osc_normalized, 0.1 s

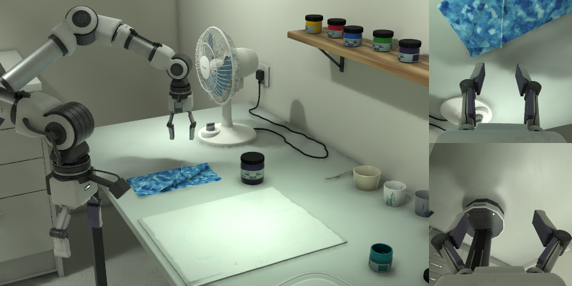R 679 -247 239, 0 -1 -100, 0 -100 1, 96. L 528 588 116, 0 -1 -100, -96 -27 0, 50. Camera 1233 -1062 806, -32 87 -37, 94 33 -2

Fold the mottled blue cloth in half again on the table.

[-0.002, -0.001, 0.001, 0.000, 0.000, 0.000, -1.00, 0.029, -0.050, -0.119, 0.009, -0.003, -0.003, -0.03]
